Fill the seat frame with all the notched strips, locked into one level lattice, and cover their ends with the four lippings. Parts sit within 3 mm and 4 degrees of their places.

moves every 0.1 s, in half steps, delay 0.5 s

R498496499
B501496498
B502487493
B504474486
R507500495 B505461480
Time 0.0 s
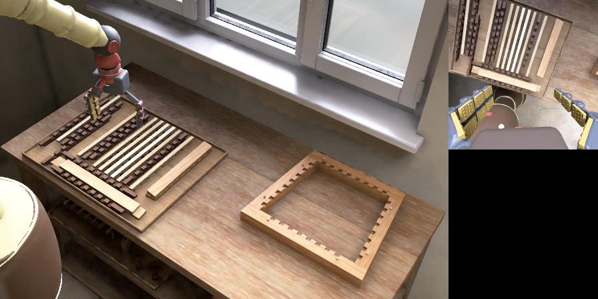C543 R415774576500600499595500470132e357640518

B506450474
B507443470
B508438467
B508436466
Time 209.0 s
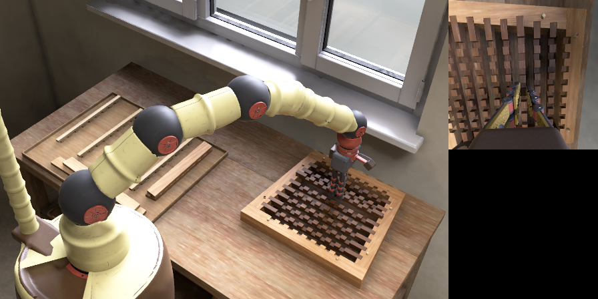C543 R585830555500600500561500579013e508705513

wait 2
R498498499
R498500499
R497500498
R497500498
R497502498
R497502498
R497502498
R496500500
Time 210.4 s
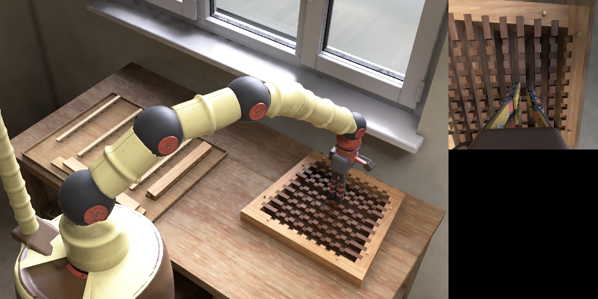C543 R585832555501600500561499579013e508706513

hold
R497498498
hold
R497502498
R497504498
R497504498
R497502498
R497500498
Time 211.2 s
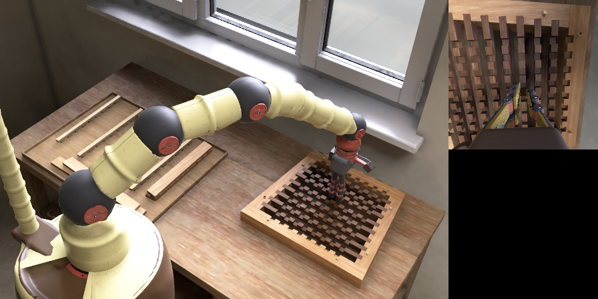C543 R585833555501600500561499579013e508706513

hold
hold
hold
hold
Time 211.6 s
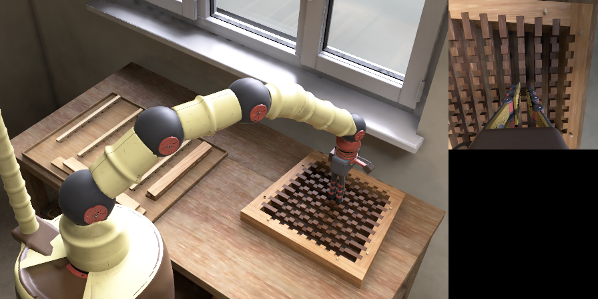C543 R585834555500600500561499579013e508707514

hold
hold
R497500498500500500515
R497500498500500500510
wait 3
R497496501
hold
hold
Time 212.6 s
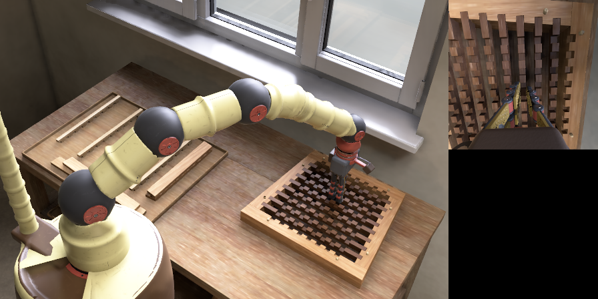C543 R585834555501600500561499579013e508708514

hold
hold
R497486498
R497476498
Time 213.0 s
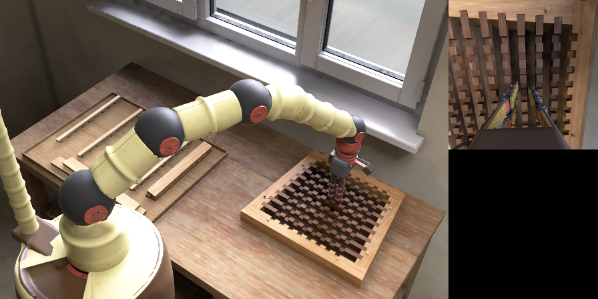C543 R585835555500600500561500579023e508708514

R497462498
R492454498
R477444503500506500500
R455444511500514500500
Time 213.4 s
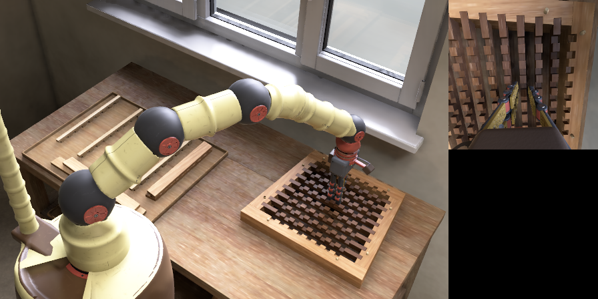C543 R585835555500600500561500579023e508708514

R429458523500522500500
R408478532499526502500
R399492531499530502500
R398494529500530500500
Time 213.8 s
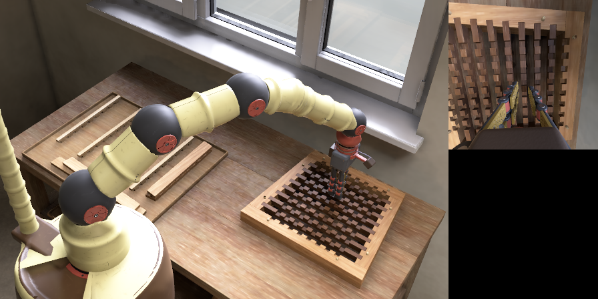C543 R584827555501600500561499579023e507703513

R402494526500530500500
R402494529499532502500
R400494532501532503500
R399496534501530503500
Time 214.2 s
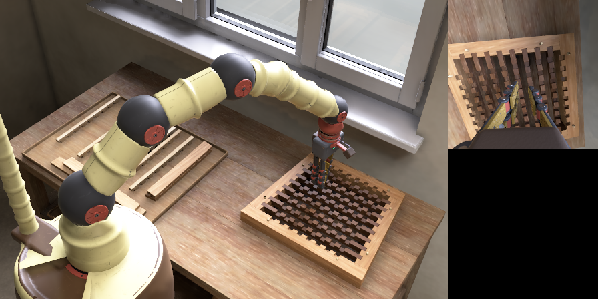C543 R569820561501600500573499568023e498691515

R398494533500530500500
R394494531499530502500
R397494530501530503500
R401496531501530503500
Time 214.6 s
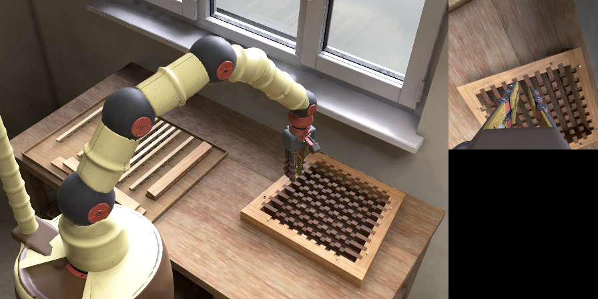C543 R548820567501600500587499549023e488682518

R401494531502530501500
R400492530500530500500
R400492525499530502500
R401492523501530503500
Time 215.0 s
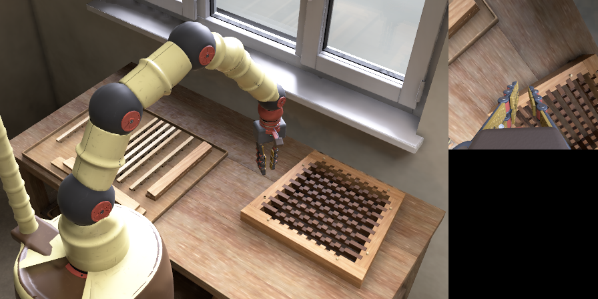C543 R526819575501600500596499528023e476675522

R404496523501530503500
R406496522501530503500
R406500522501530503500
R405500524502532501500
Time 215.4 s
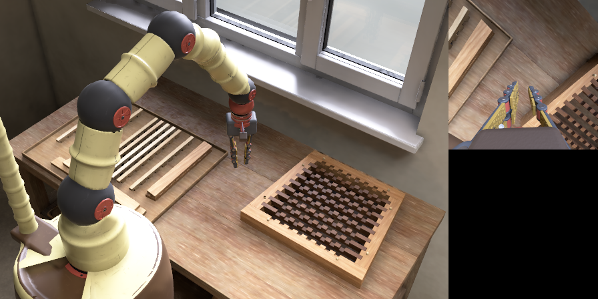C543 R505819582502600499600498506023e465671525

R403500524502532501500
R403498527501530503500
R405494528501530503500
R408496527501530503500
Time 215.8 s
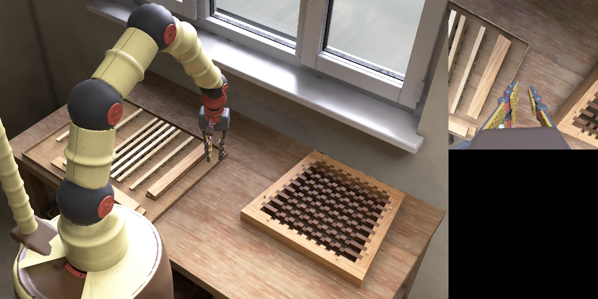C543 R485819588501600499599499484023e454667528

R413496523502528501500
R421500521502526501500
R436516518501520503500
R454536512501514503500
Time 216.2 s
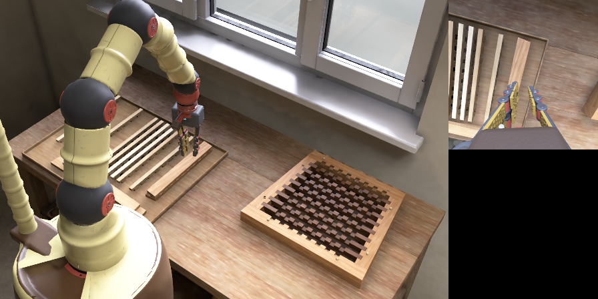C543 R465819594501600499592499462023e444666532

R475548507499508502500
R494546503
R500538500502502501500
R502528497
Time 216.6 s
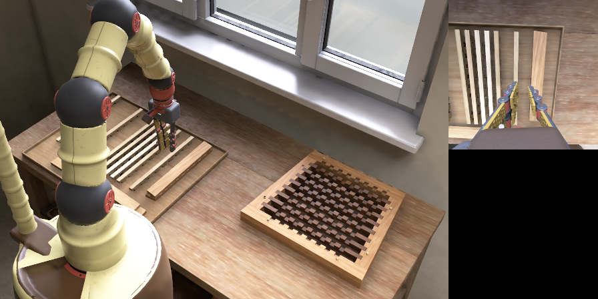C543 R447819600501600500583499444023e434666535

R499518495
R499510497
hold
hold
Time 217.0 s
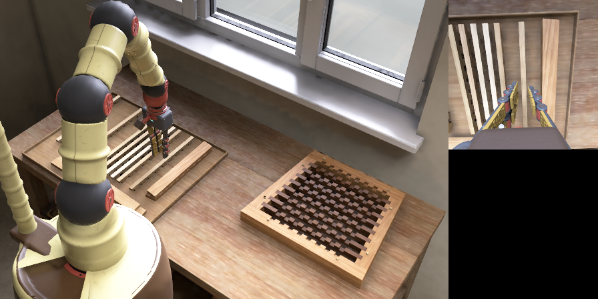C543 R443830602501600498580499440023e431673541

R499498497
hold
hold
hold
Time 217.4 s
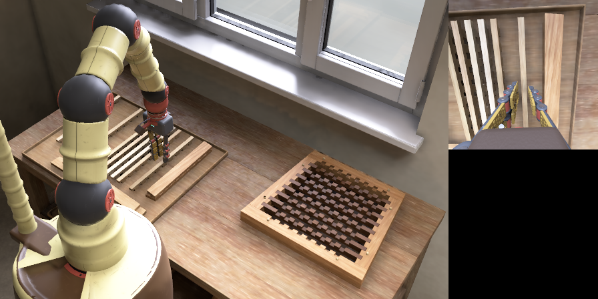C543 R442834602500600499579499439023e432676543

hold
R502496497
hold
hold
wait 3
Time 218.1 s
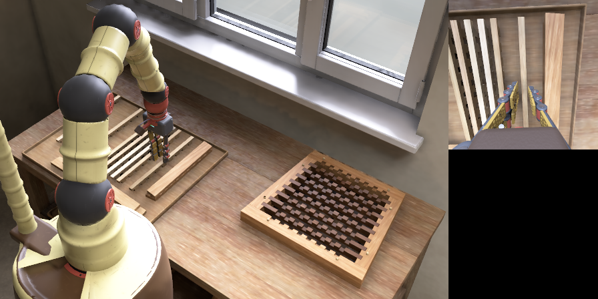C543 R442834602500600499579499439023e432676543

R502496497
hold
R502498497
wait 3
R501498498
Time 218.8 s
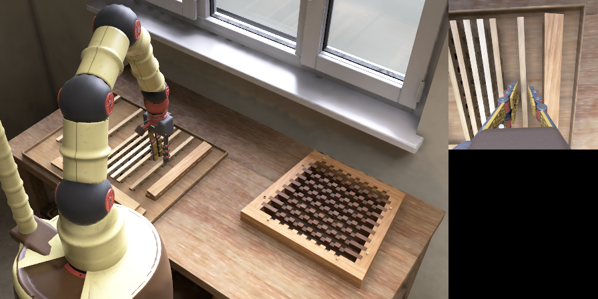C543 R443834602500600499579499439023e432676543

R501504498
R502510497
R502512497
R501508498
R500502500
R500500500
